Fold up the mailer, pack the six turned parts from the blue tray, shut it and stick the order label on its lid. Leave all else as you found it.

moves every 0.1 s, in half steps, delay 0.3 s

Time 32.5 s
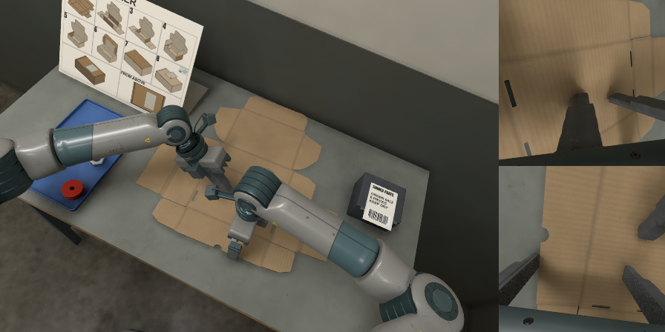C560 R525696310501600503535497594128e593633259 L518697336555581479576442471000e403645316

hold
hold
hold
R499492506
R499490506
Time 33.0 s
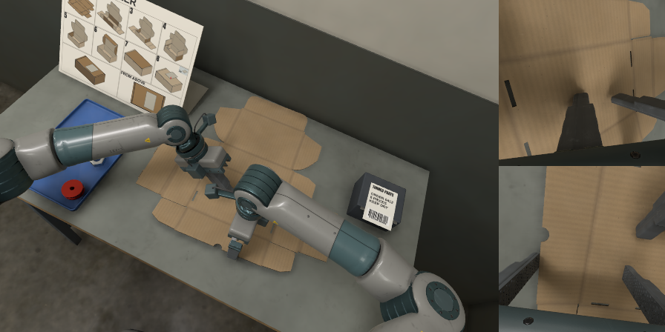C560 R526695310502600503535496594128e593632259 L518697336555581479576442471000e403645316

R498486508
R498484508
hold
hold
hold
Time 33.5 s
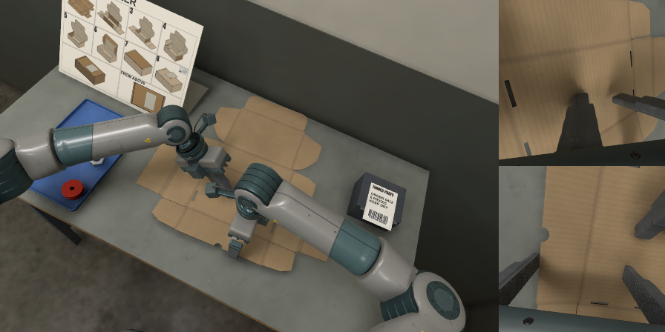C560 R526694310502600503534497594128e593632259 L518697336555581479576442471000e403645316

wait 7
L497520495
L497524495
L497528495
L497532495
hold
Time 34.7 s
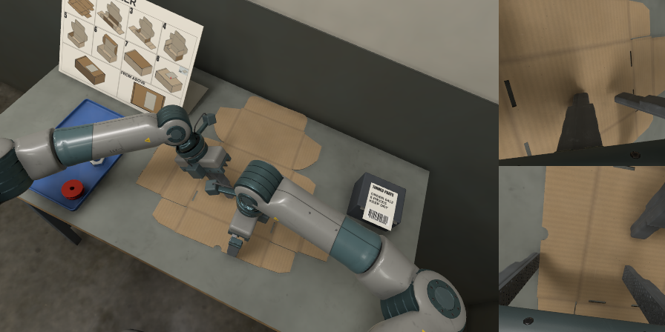C560 R525693311501600504535496594128e593631260 L518697336555581479576442471000e403645316

L497532495
L497534495
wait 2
R494516492
R489530485500500502500
R489530485
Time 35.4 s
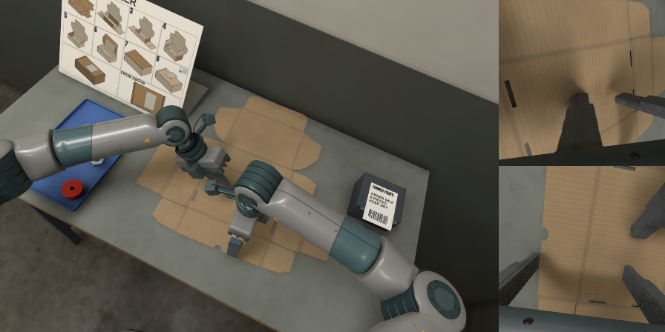C560 R525693311501600504535496594128e593631260 L518697336555581479575441471000e403645316

hold
R497508497
hold
hold
hold
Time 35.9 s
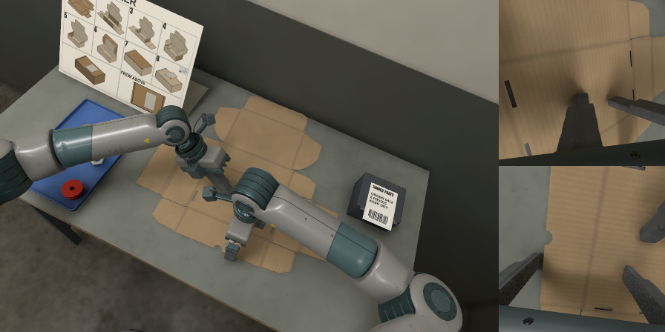C560 R524697309501600504535496594128e593634259 L518697336555581479575441471000e403645316

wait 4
R500500502
hold
hold
R500502500
R500504500
R500506502
hold
R501504504
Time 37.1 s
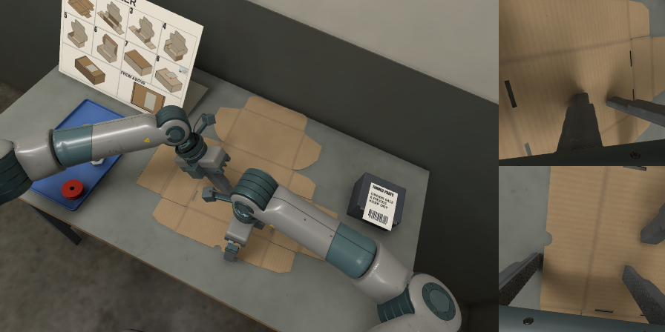C560 R524697309501600504535496594128e593634259 L518697336555581479575441471000e403645316

R501504502
R501504502500500498500
R500504502
R500500500500500500500
hold
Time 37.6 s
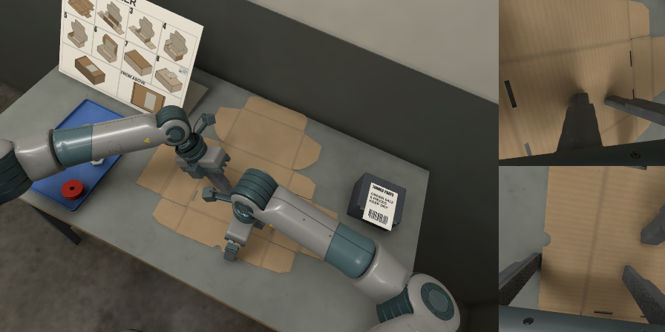C560 R524698310501600503535497594128e593634259 L518697336555581479575441471000e403645316

hold
hold
hold
hold
R501500502500500498500
hold
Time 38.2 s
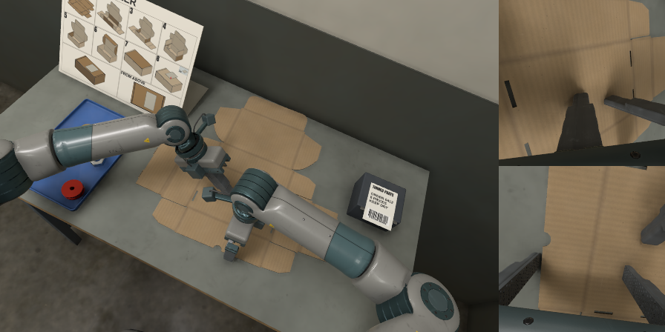C560 R524698310501600503535497594128e593634259 L518697336555581479575441471000e403645316

R503500505
R503500505
R503500505
R503502505
hold
hold
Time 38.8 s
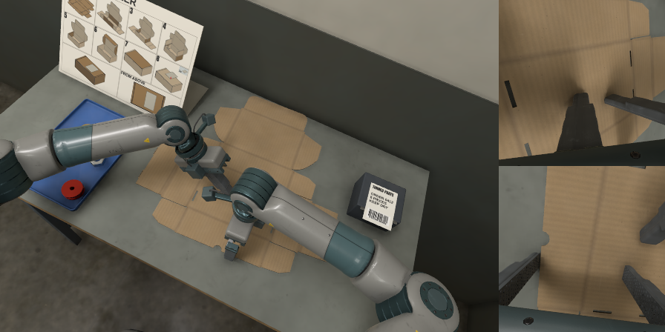C560 R524698310501600503535496594128e592634259 L518697336555581479575441471000e403645316

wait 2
R503500505
R504500507
R504500509
hold
L497536495
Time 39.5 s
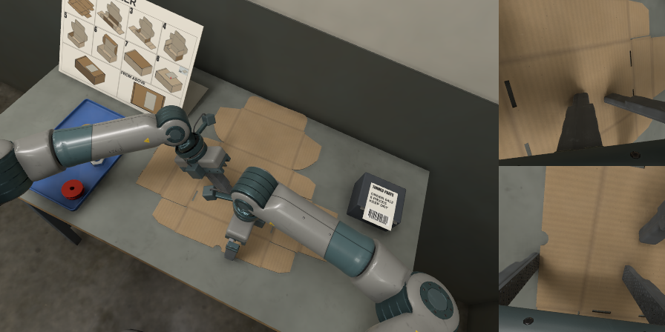C560 R524698311501600503535497594128e592634259 L518697336555581479575441470000e403645316

R504500509
hold
R506500510
R506500510504500499500
R506498510
R505496512
R505494512
